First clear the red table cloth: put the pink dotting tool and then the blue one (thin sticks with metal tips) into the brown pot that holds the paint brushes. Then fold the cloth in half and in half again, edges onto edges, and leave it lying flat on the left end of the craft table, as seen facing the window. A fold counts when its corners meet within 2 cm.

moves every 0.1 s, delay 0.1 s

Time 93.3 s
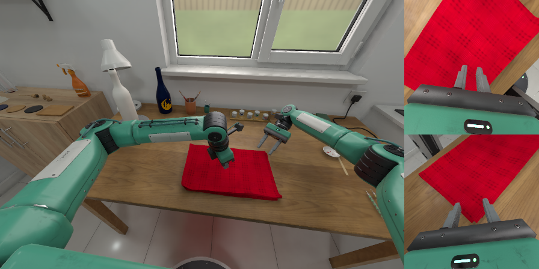C542 R575632366441562448434500575049e620579303 L522622339524597510537500407021e418582335

hold
hold
R500500501503497498497e495494503 L507500501501497499500
R501500502507494496491 L516501502503494497497
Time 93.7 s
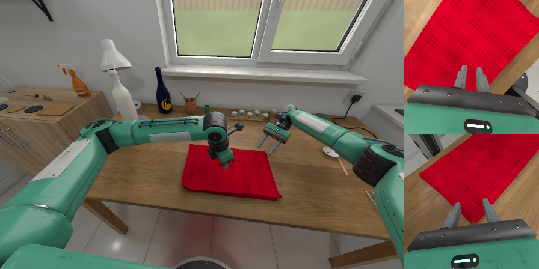C542 R575632366441562448433500575049e619579304 L523622339524597510538500407021e418582335

R501500503510492494500 L524502503504491496500
R502502504512491493494 L528502504504489496500
R502501504513490493500 L529502504505489496500e525501503
R502501505513490493494 L529503505505489495500
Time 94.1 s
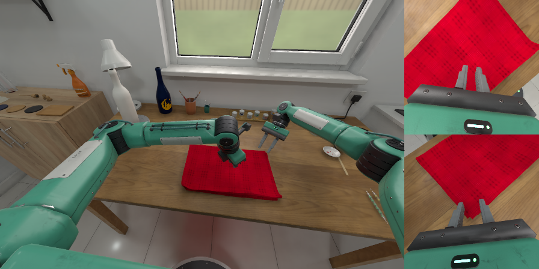C542 R575633368456576453423494563034e619574304 L535623341527594520553503415018e429583337

R501501505513490493500 L529502505505489495500
R501501505513490493494 L529502504505488495497
R502500505514490493500 L529502504505488495497
R502500506513490493494e502489499 L529502504505489495500
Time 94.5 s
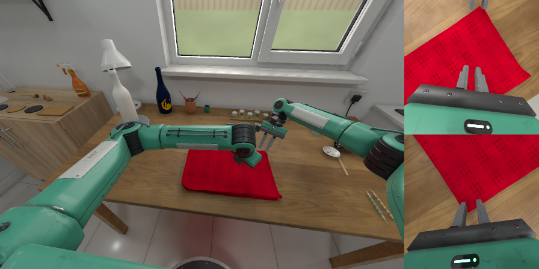C542 R576633371470587462414492551022e621571304 L547624343529591530566504425015e438585337

R501501506513490493500 L529502504505489495500
R500500506513490493494 L527502505505489496500
R501500506513490493500 L527502505505488496500
R502500506513489493497 L528503505505488495500
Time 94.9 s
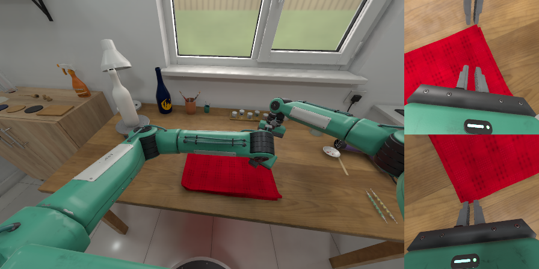C542 R577634374486597479406494533010e623566302 L562626346528586543580505440015e455588335

R501499506513490493500 L527505507505489495500e528503493
R500499506513490493495 L524506509505489495497
R500499505511492494500 L522507511505489495500
R500499504508494496500 L521510512505489495500
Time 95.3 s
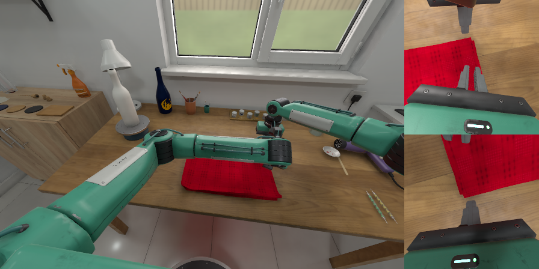C542 R578634377497600495402498519000e625564301 L572628350526581553588503453012e464589332

R500499502504497498500 L516509512504490496500
L511507510503493497500
L505504505502496498500
hold
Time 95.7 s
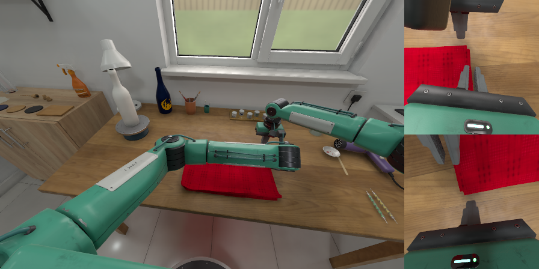C542 R578635378500600500401500515000e626563300 L579633355522577560594500465012e473592328

hold
hold
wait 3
L498498500
hold
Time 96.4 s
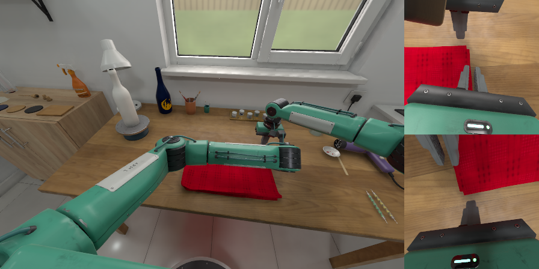C542 R578634378500600500401500515000e626563300 L579633355522577560594500466012e474592328

hold
hold
R497504499 L504504502
R495509498e496501503 L507510505
R495510498e496504503 L505511504
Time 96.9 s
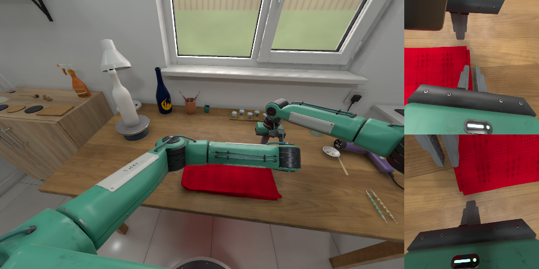C542 R577636378500600500401500515000e626563300 L580634356522577560594500466012e476593327

R496507499e496505503 L502509501
R498504499 L500507499
R499501499 L499504500
R499500497
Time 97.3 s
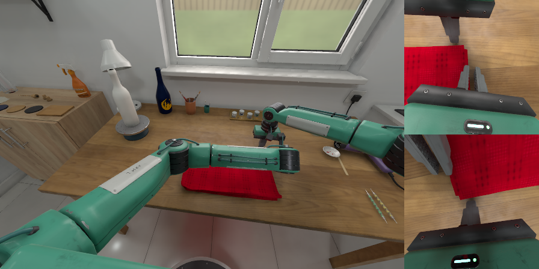C542 R576639378500600500401500515000e625564301 L581638357522576560594500466012e476595326

R499499495
R498499493
R498499493
R499499496
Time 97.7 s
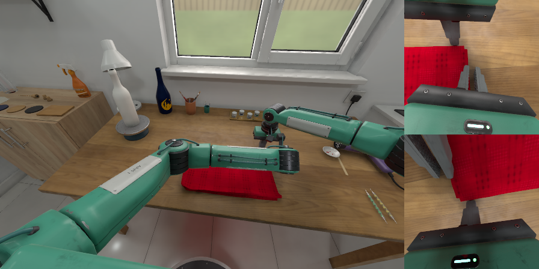C542 R576640376500600500401500515000e626565300 L581638357522576561594500466012e476595326

hold
R499499499
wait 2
R499501499
R499503499
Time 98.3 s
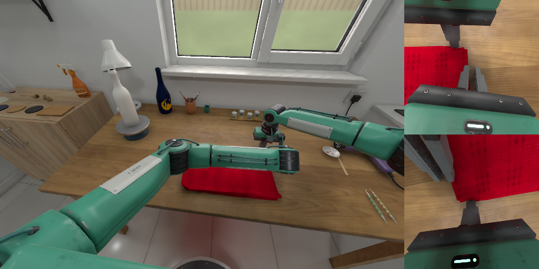C542 R576640375500600500401500515000e627565300 L581638357522576561594500466012e476595326

R499502500
hold
R501501499
R504501498
R506501498
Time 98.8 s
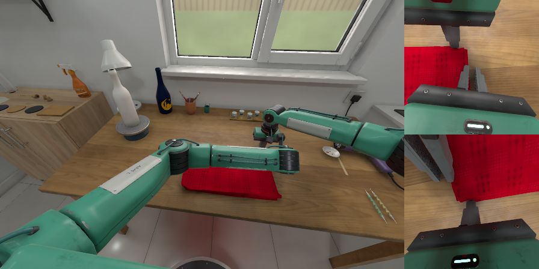C542 R576640375500600500401500515000e627565300 L581638357522576561594500466012e476595326

R507501498
R507501498
R507501498
R507501498
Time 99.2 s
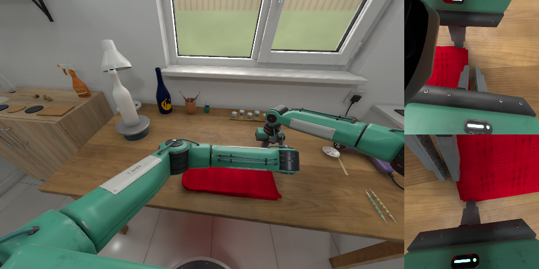C542 R579640375500600500401500515000e628565298 L581638357522576561594500466012e476595326

R506501498
hold
hold
hold
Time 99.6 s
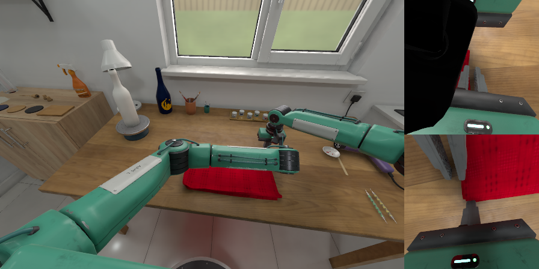C542 R581640374500600500401500515000e629565297 L581638357522576561594500465012e476595326

L499496499
L499489498
R500496499 L497480498e498489505
R500490498 L492474497499500500505
